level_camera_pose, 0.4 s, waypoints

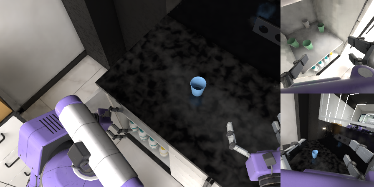R 241 822 316, -8 7 99, 100 2 8, 128. L -226 1347 539, 76 63 15, 28 -11 -95, 128. Camera 2070, -10 88 46, 99 11 0
R560705329492507599600502508128 L444837385576563515528489405128

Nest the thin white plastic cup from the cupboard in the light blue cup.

L461851393581550532543488411128
